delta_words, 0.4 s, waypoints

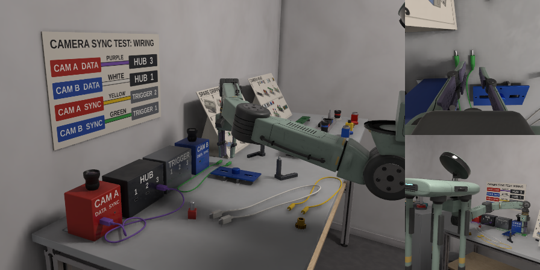R 95 414 1352, -1 100 0, 87 0 -50, 28. Base. Camera 1330, 0 25 97, 100 0 0

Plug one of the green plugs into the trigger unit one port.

R right 2 down 36 away 3 ccw 1
